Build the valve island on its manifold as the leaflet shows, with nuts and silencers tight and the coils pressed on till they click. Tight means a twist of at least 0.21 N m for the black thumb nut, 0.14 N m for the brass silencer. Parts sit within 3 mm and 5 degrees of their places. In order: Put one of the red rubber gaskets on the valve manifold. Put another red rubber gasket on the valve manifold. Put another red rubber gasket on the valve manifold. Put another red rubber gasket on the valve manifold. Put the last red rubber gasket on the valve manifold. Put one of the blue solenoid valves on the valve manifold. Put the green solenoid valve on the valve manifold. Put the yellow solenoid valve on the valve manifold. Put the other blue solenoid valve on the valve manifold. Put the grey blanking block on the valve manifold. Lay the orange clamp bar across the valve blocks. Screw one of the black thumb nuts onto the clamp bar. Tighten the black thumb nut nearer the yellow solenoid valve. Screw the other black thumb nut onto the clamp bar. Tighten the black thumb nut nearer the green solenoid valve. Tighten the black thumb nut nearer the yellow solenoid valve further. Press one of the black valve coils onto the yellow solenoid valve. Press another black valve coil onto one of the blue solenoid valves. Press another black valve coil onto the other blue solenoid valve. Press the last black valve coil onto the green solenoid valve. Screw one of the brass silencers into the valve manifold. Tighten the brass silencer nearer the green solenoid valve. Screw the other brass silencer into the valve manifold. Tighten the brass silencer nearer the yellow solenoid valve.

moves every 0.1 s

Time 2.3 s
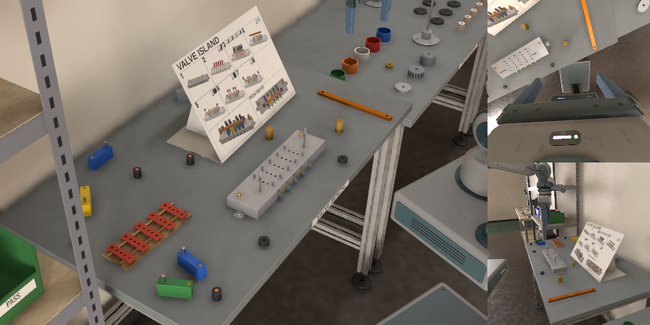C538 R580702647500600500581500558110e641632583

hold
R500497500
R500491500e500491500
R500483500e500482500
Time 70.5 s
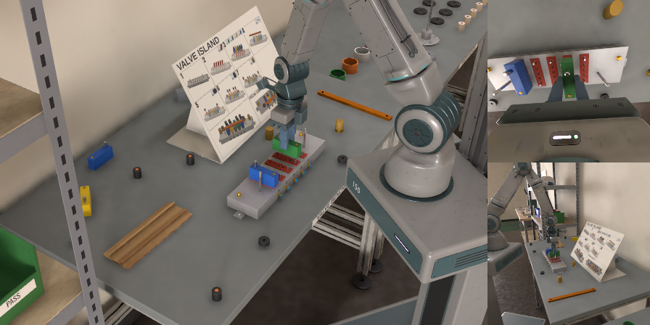C538 R530769609500600500555500584021e552630580

R501507499
R500508500
R500510500
R500511500
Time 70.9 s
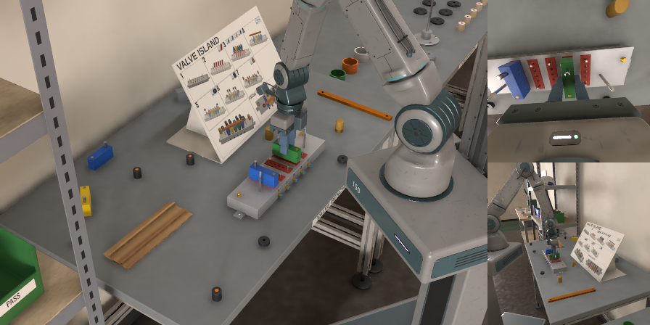C538 R530773609500600500555500583021e550632583

R500507500
R500502500
hold
hold
R500501500500500500510
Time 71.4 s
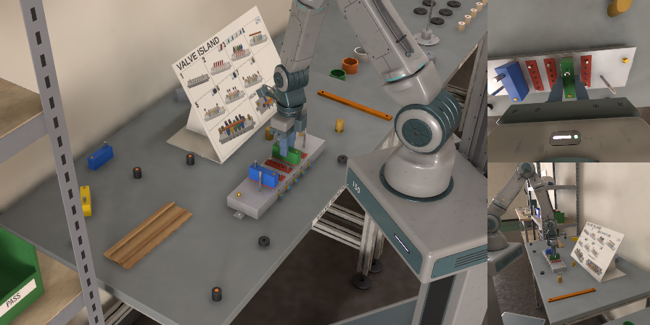C538 R530775609500600500555500583021e549633584

R500501500500500500507
hold
hold
hold
hold
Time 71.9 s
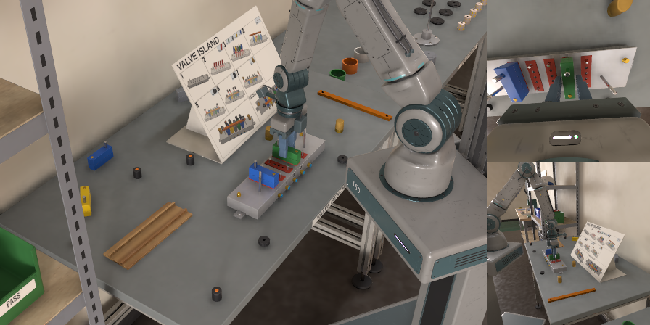C538 R530775609500600500555500583028e549634584

R500490500500499500500
R500481497500498499500
R498481484499491499500
R495487469499482498500
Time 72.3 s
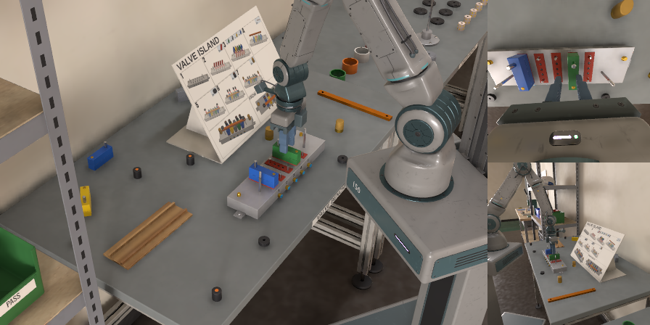C538 R529768604501600499547500588028e551629579

R491493454499471496500
R489496443499464494500
R488498437499461494500
R488499437499461494500
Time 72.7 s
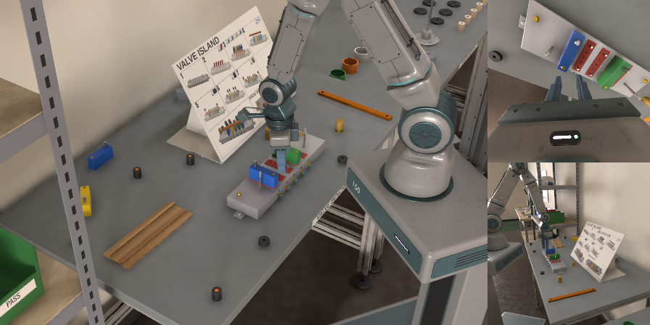C538 R525767580509600501495500600028e549627565

R489500438500461494500
R488500438502461494500
R488499438503461495500
R487499439503461496500
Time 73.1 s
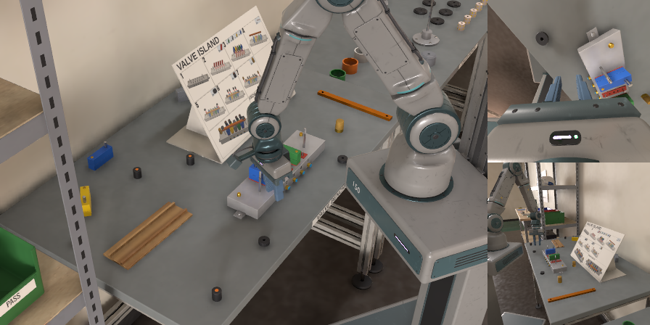C538 R520767557514599509447499585028e545627546

R487499439503461496500
R486499439504461496500
R486499439505461497500
R485499439505461498500
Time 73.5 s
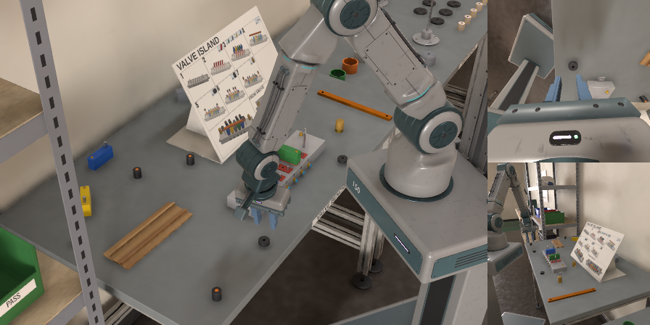C538 R513766528508597524406500534028e545630528

R485499439505461498500
R484499439506461499500
R484499438506461501500
R484499437505461502500
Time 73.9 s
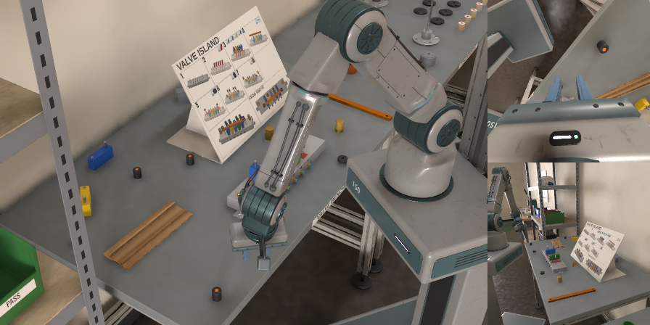C538 R507766501492594533403500477028e546634512

R484499438505461502500
R483499437505461502500
R483501438504462503500e508513471
R485504443503466504500e507514473
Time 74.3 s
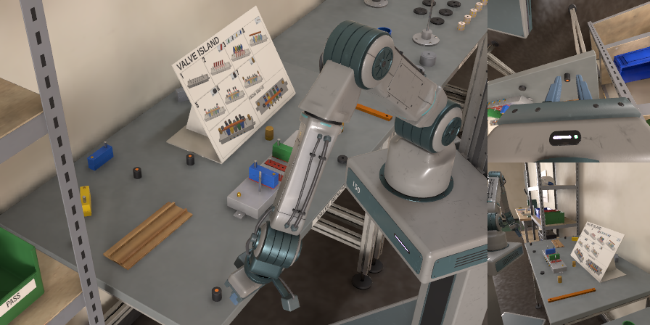C538 R499766474471591529431501428028e549640499

R490510459502475504500
R494514476501485502500
R497510490500494501500
hold
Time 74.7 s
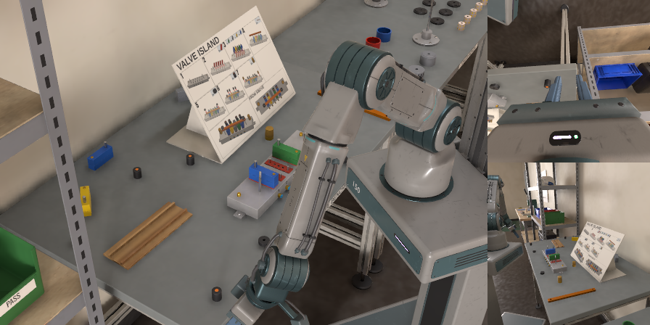C538 R497770465463590524446501416028e549646492

hold
hold
hold
hold
R499500501
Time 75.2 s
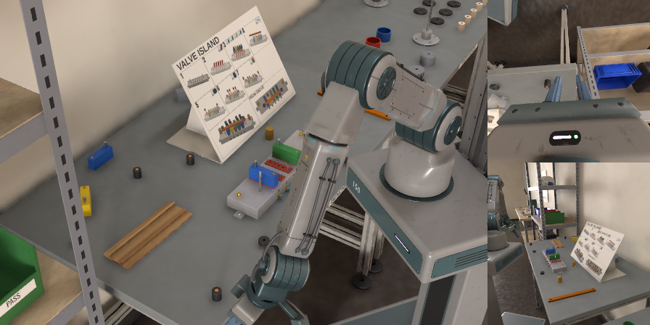C538 R497770465463590524446500416028e549645492

hold
R499500501
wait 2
B500500499
B500500492
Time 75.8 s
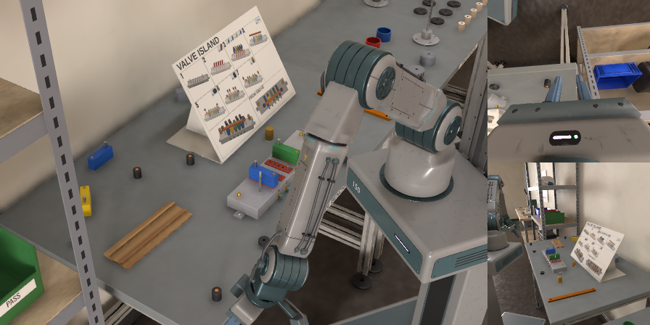C538 R497770465463590524446500416028e549646492

B500500479
B500500463
R499500502 B500500450
B500500439
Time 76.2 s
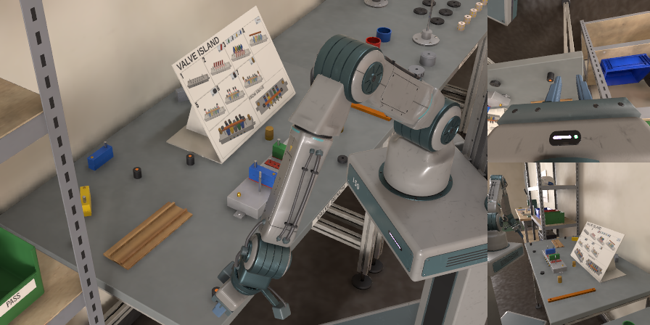C538 R489770476465590527438500421028e544645499

B500500432
B500500427
R499500501 B500500425
B500500427
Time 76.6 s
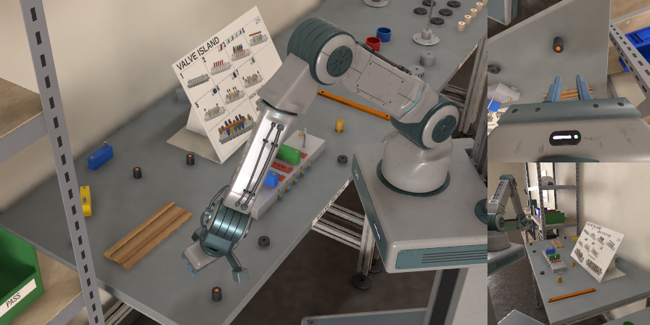C538 R477770500471590533425500434028e534645514

B500500432
B500500440
R501499499 B500500450
B500500464
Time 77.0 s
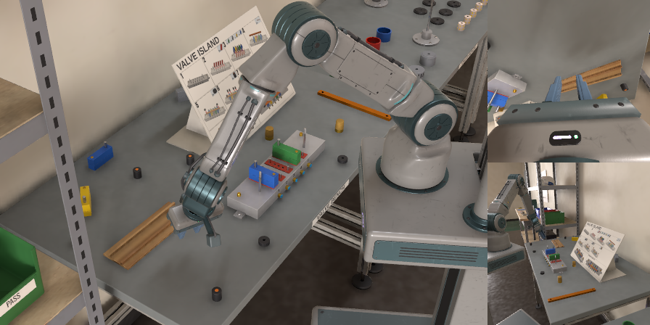C538 R469770530479590538413500451028e528645530

B500500479
R500500499 B502500491
R500500498 B510500487
B524499471
